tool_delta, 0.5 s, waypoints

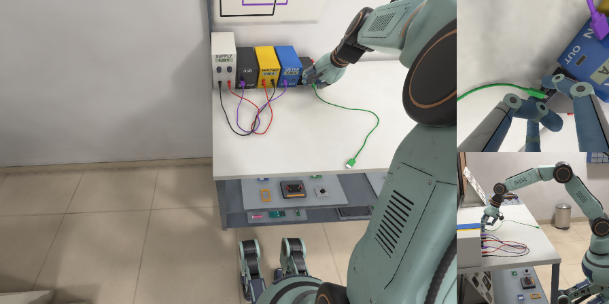R 315 425 573, -5 91 42, -9 -42 90, 34, tips 0 28 101, 20 11 146, -20 12 147. Base. Camera 451, 0 84 55, 100 0 0

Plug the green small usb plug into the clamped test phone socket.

R492493502474510481499t500500501i500500499m500499500
